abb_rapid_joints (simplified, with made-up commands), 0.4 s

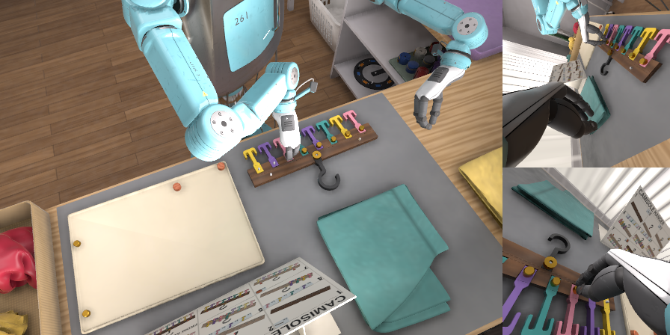R joints 73 25 -109 119 37 -108 146, 375 -140 44, 0 0 -100, 69 -72 0, 0, tips 15 41 124, 24 50 126, 7 51 125. L joints 65 16 -39 50 87 -73 -106, 634 96 147, 44 -26 -86, 34 93 -10, 10, tips 15 -34 124, 21 -59 125, 4 -59 125. Torso joints 319. Base. Camera 651 -587 880, -34 35 -87, 77 63 -5
T_ROB_R: MoveAbsJ [73.2,25.0,-108.5,118.5,36.7,-108.2,146.3], v10, fine, tool0;
T_ROB_R: g_MoveTo 0.0;
T_ROB_R: Set_thumb [15.3,40.7,124.3];
T_ROB_R: Set_index [23.9,50.4,125.5];
T_ROB_R: Set_middle [6.9,51.4,125.4];
T_ROB_L: MoveAbsJ [65.0,15.6,-39.0,49.9,86.7,-73.0,-106.3], v10, fine, tool0;
T_ROB_L: g_MoveTo 10.0;
T_ROB_L: Set_thumb [14.9,-34.2,124.5];
T_ROB_L: Set_index [21.1,-59.1,125.1];
T_ROB_L: Set_middle [4.0,-59.3,125.3];
Set_torso [319.4];
Set_base [0.0,0.0,0.0];

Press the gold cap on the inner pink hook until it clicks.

T_ROB_R: MoveAbsJ [72.2,24.8,-109.2,117.0,35.5,-107.0,146.2], v20, fine, tool0;
T_ROB_R: Set_thumb [17.2,58.8,116.8];
T_ROB_R: Set_index [21.3,41.8,122.0];
T_ROB_R: Set_middle [5.7,42.1,120.2];
T_ROB_L: MoveAbsJ [65.1,15.4,-39.0,49.5,86.7,-73.0,-106.5], v10, fine, tool0;
T_ROB_L: g_MoveTo 10.5;
T_ROB_L: Set_thumb [14.7,-34.1,124.2];
T_ROB_L: Set_index [21.2,-59.3,125.2];
T_ROB_L: Set_middle [4.0,-59.1,125.0];
